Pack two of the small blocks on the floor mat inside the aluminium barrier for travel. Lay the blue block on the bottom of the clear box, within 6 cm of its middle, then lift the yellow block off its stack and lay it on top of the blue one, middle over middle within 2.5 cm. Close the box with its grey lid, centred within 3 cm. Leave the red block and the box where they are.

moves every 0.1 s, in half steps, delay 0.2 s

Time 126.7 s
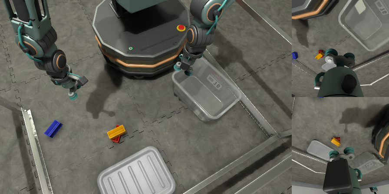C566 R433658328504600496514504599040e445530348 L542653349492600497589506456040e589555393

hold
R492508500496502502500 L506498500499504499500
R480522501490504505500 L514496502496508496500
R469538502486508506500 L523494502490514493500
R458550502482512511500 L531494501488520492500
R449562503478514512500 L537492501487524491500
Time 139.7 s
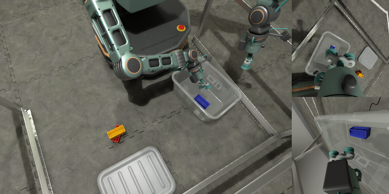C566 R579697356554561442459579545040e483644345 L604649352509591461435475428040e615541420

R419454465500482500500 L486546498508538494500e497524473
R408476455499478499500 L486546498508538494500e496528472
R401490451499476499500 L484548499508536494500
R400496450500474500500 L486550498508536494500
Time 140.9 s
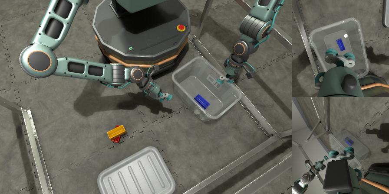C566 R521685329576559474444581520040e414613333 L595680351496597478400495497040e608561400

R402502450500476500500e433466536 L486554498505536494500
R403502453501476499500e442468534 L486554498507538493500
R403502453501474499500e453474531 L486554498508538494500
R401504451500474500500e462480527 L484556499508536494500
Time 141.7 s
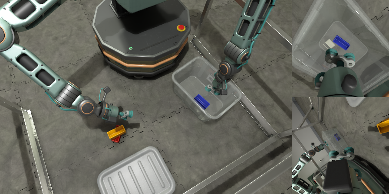C566 R478686309581558503442581499040e391601345 L589704350496600493413500550040e595580387

R405512453500474497500 L487548499505532494500
R410516454500476494500 L489542501505526494500
R426522460503480484500 L492532500504522496500
R449526470508484473500 L493522499503516497500
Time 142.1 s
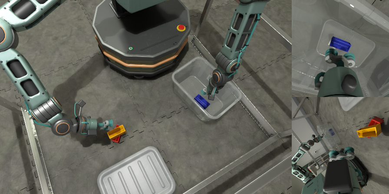C566 R457688299581556518445583488040e394602343 L586715350499600498428500569040e588590384

R471530485510488468500 L499512499501508499500
R486532498510492466500 L500504500
R494528503510496466500 L500500500
R497524503510500471500
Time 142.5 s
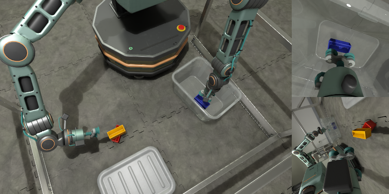C566 R449693294589536529466593489040e402619342 L586718350500600500433500575040e585593383

R501518501507500477500
R501514501505500483500
hold
R501502501
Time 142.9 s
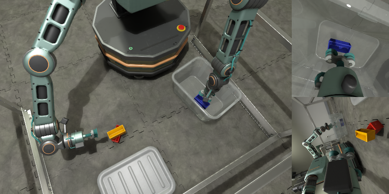C566 R449697295593518531483598494040e411635344 L585718350500600500433500574040e585593383

hold
hold
R500500500 L503516500
L504534501
L506544503
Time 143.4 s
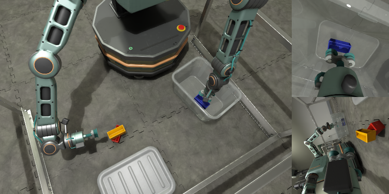C566 R449697295594517531484598495040e411636344 L586718350500600500433500574040e585594383

L506544503
R500500500 L506538503
L504528501500500500500
L501522499
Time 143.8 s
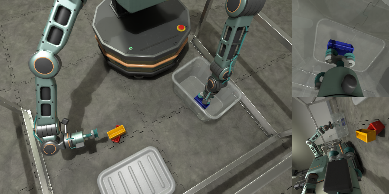C566 R449697295593517531483598494040e411636344 L587727350500600500433500574040e585604384

L500522500
L500520500
L501518501500498500500
L517512496500492500500
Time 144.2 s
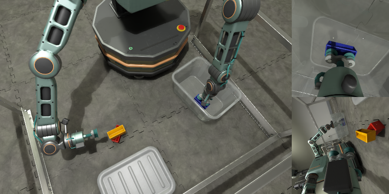C566 R449697295593517531483598494040e411636344 L587732350500600500433500574040e585609384

L528506496500482500500
L521502497500468500500
L508500500500454500500
L501500499500442500500
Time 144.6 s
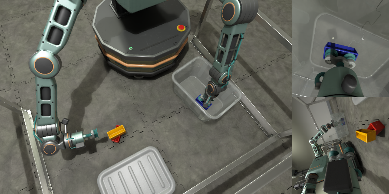C566 R449697295593517531483598494040e411636344 L591734350500600500424500565040e587611386

L500500497500432500500
L500500500500426500500
L500500500500422500500
L500502500500420500500e526516516
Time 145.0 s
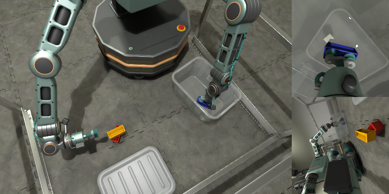C566 R449697295594517531484598494040e411636344 L591734349500600500404500529040e591612387

L500502500500422500500
L500500500501426501500
L500500500501428501500
L500502500500436500500
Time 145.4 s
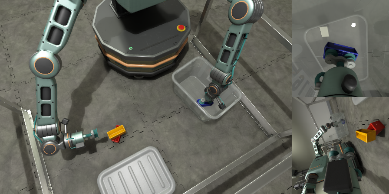C566 R449697295594517531484598494040e412636344 L591734349500600500404500472040e596615390

L500498500500448500500
L499480499500470500500
L500460500
L501438499
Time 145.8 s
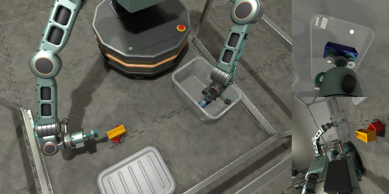C566 R449697295593517531483598495040e412636344 L591734349500600500424500434040e599616392

L500422500
L500408500500500500500
L501400501497502500500e533414508
L507394501493502496500e539412519
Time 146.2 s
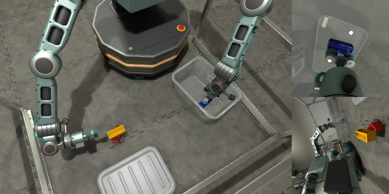C566 R449697295594517531484598495040e412636344 L591719349500600499426500433040e605601392

L510394501488504495500e538410526
L511396502483506492500
L516398503478508491500
L520398505474508490500
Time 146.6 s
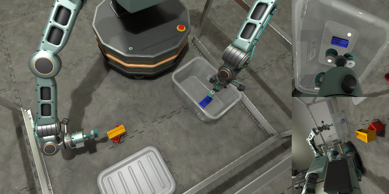C566 R449697295593517531484598495040e411636344 L593697350503600492424497435040e612582397

L523398504472508489500
L521398503475508489500
L520398505478508488500
L522400506481508491500e520432558
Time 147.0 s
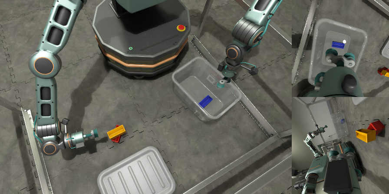C566 R449697295594517531484598495040e411636344 L597675351510596473420491440040e618564407

L523398504485508492500e517434561
L523400504491508492500e509440556
L521398503497508492500
L521400503498508493500
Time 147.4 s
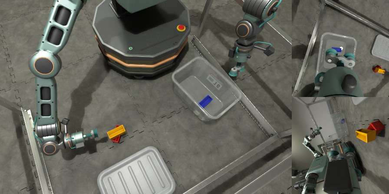C566 R449697295594517531484598495040e411636344 L602653352514590460416489447040e622549420

L522402506501508493500
L519414506503506494500
L516426503503504497500
L513442501503504497500
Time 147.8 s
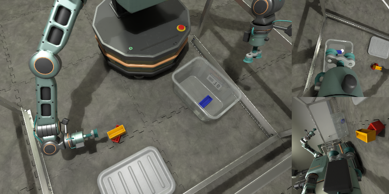C566 R449697295594517531484598494040e411636344 L606632353516589458413493452040e620537431

L510458501
L506478500500502497500
hold
L500500500500500500500
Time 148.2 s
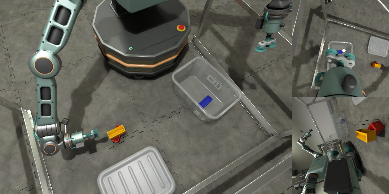C566 R449697295594517531484598495040e411636344 L608621353517590459411495454040e619533436

hold
R500500500
R500508500e503508497 L500508500e504512501
R500522500e503522497 L500524500e504528501
R500538500e504538498 L500540500e503538500
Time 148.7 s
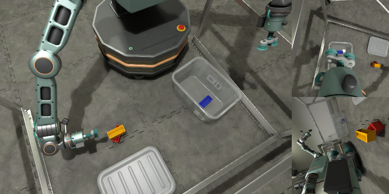C566 R449698295594517531484598494040e412637344 L608620353517589458411496454040e619534435

R500550500e514552499 L500548500e500544497
R500548500e514552499 L500548500e500544497
R501542501e506544500 L500542500e501540499
R500536500e501538499 L500538500e500538500
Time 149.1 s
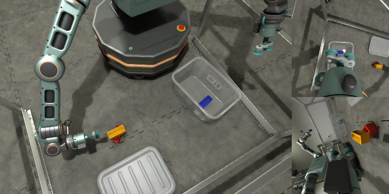C566 R449707295593517531484598495040e414646344 L609630353517589459411496454040e619542435

R500536500e501538499 L500536500e500538500
R500536500e499536499 L500536500e499536501
R500536500e499538499 L500536500e499538501
R500536500e499538499 L500538500e499540501
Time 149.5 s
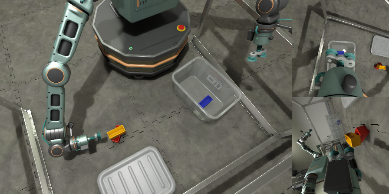C566 R449715295593517531484598495040e414654344 L609638353517589459411496454040e619550435

R500532500e490530499 L500532500e499536504
R500518500e482516500 L500518500e497528506
R500506500500500500500e487506499 Le497512506
R500500500
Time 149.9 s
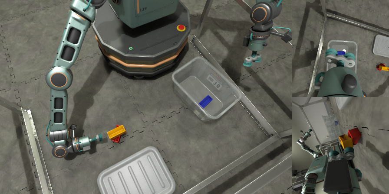C566 R449722295593517531484598495040e412660344 L609645353517589459411496454040e619558435

hold
hold
hold
R507502504501494496460
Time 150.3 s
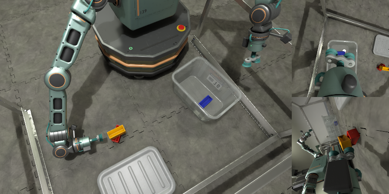C566 R449722295593517531484599495040e412660344 L609645353517589459411496454040e619558435

R516502506503488494500
R520504507504486493500
R519502509504488493500
R517502508503490494500
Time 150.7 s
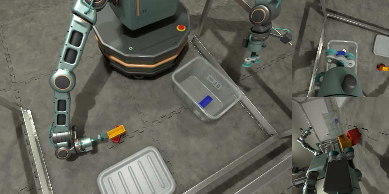C566 R451722296592513537488599495000e419664343 L609645353517589459411496454040e619558435

R516500506500492497500
R516500506
R513498506500498500500
R509498505500498500500
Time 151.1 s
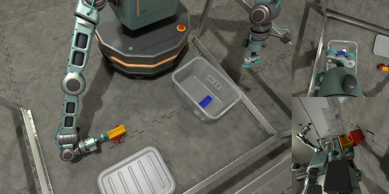C566 R455723297590511543491599495000e424666342 L609645353517589459411496454040e619558435

R503500503
hold
hold
R500480500e471472496
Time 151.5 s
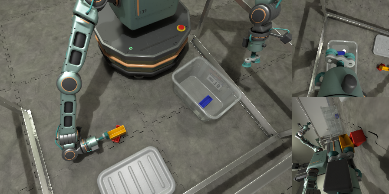C566 R456723298589512544490599495000e422665342 L609645353517589459411496454040e619558435

R501456501
R506432505499504501500
R515424511496506507500
R526428518491510513500
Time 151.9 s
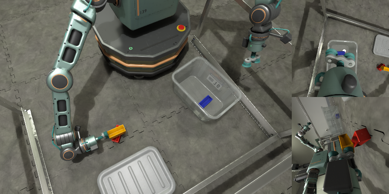C566 R456715298589514542487599494000e410653341 L609645353517589459411496454040e619558435

R535442526488516519500
R538448529487518523500
R540450530486518525500
R538454532486518525500
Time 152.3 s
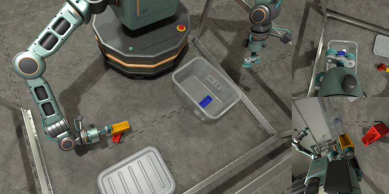C566 R463703303589533531470594487000e394631344 L609645353517589459411496454040e619558435

R538456532486518525500
R541456532486516525500
R544454532487516523500
R550454531487518523500
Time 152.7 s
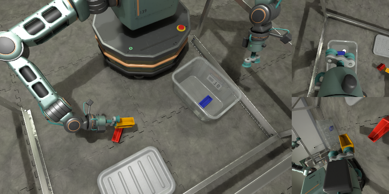C566 R472693310582555514447583482000e385621352 L609645353517589459411496454040e619558435

R558452531486520522500
R571452532487522518500e512492487
R584450532488526513500e529492467
R594456528493526505500
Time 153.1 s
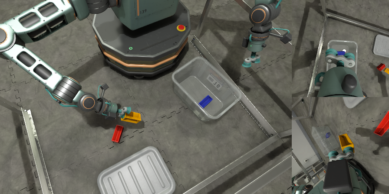C566 R484684317570571495429569483000e384617352 L609645353517589459411496454040e619558436

R599460522496524499500
R603468517498522490500
R606472514501522484500
R607478510503522479500e582504448
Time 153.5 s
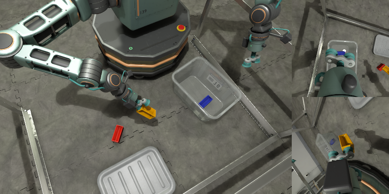C566 R505675321564574479424565494000e399613339 L609645353517589459411496454040e619558436

R607484507504520474500
R606488504503518470500
R609490501503520467500
R608492503505520467500
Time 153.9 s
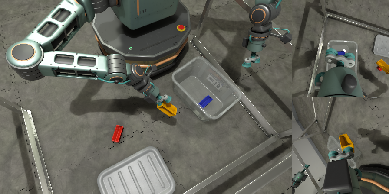C566 R528672323570566471433574507000e419613328 L609645353517589459411496454040e619558435

R605496509504520469500e588544477
R606500514503522470500e597550482
R605506521503524473500e603554490
R601512532502524477500e610556500
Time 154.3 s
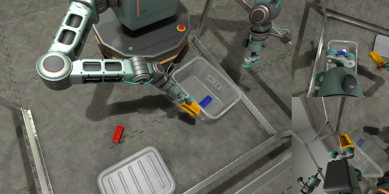C566 R551671325575554462450584520000e440619323 L609645353517589459411496454040e619559436

R596522543502526480500e618558509
R584532556499526486500e619566521
R573540568498526493500
R558548576499526499500
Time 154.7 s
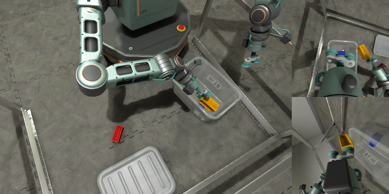C566 R571675333572547450464588530000e465630324 L609645353517589459411496454040e619558436

R549556580497526503500
R541566574497522503500
R534574563497518503500
R521578540496512502500
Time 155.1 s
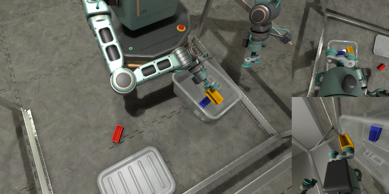C566 R582687349561550439467586538000e485654337 L609645353517589459411496454040e619558436

R508574518
R502560504
R500544500
R500524500
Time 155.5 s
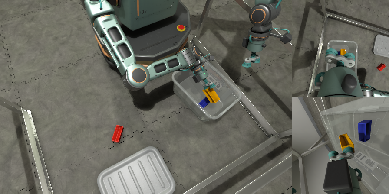C566 R585703354556551435467586539000e494654342 L609645353517589459411496454040e619558436

hold
hold
R499498501494500495500
hold
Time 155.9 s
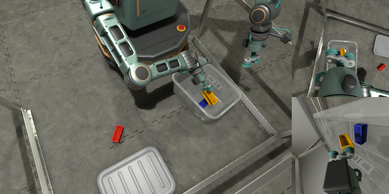C566 R585706354556552436466586539000e495653342 L609645353517589459411496454040e619558436

hold
R500498500494500495500
hold
R501508501494502497500
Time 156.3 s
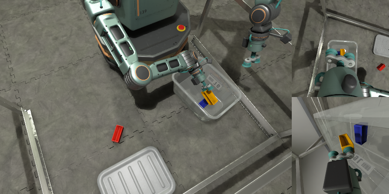C566 R585706354557550435467586538000e495652341 L609645353517589459411496454040e619558436

R503524503
R504534504
R506532503
R503526503
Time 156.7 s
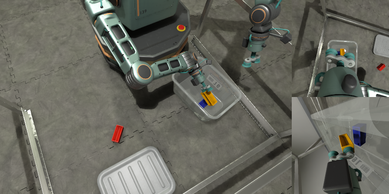C566 R585710354556550434467587538000e497652343 L609645353517589459411496454040e619558436

R501518501
R501512501
R500510500
R500508500
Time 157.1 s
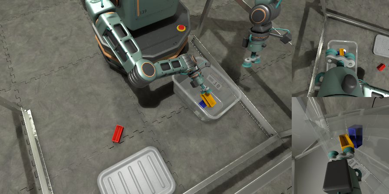C566 R586715354556550434467586538000e500652344 L609645353517589459411496454040e619558436

hold
R500500503500500500530
R499500501
hold
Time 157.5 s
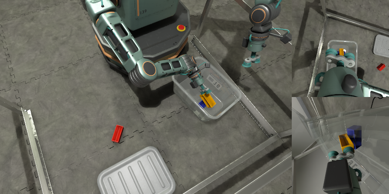C566 R586716354556551435467586539000e500653345 L609645353517589459411496454040e619558436

hold
hold
hold
hold
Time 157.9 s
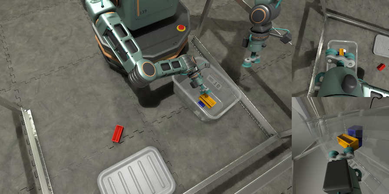C566 R585716354556550434467586538040e500652345 L609645353517589459411496454040e619558436

hold
R496480507
R488460513
R478440515497496497500
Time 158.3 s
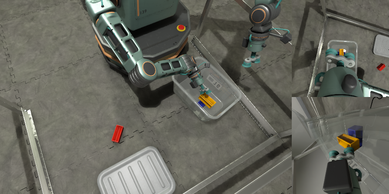C566 R585715355556550434467587538040e499652344 L609645353517589459411496454040e619558436

R474424517494490495500
R470410516490484491500
R464404513487480491500
R457402509485478492500
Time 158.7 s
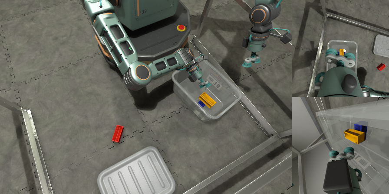C566 R580699359563545437468589532040e493648338 L609645353517589459411496454040e619558436

R450410501486476495500
R441440479486474506500e467372462
R434476457488474519500e479336478
R433508440492476527500e494318500
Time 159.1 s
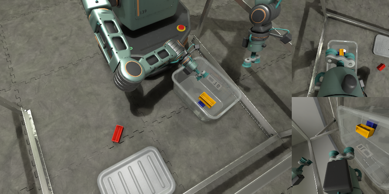C566 R567681357575539446464592516040e486627329 L609645353517589459411496454040e619558436

R435530431493480534500e495348517
R435540426495484536500
R435540426495484536500
R437540427496484534500
